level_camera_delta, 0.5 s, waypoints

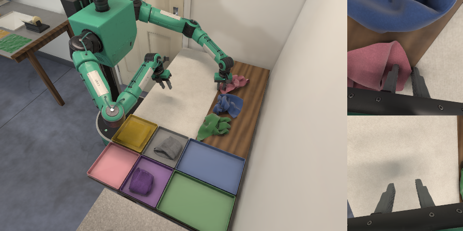R -42 877 906, 33 94 -2, 86 -31 -40, 40. L 325 1000 1019, 2 100 0, -100 2 5, 25. Base. Camera 1013, 0 79 61, 100 0 0

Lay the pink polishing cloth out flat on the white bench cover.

R500500500 L508501499500500498486 B500500500
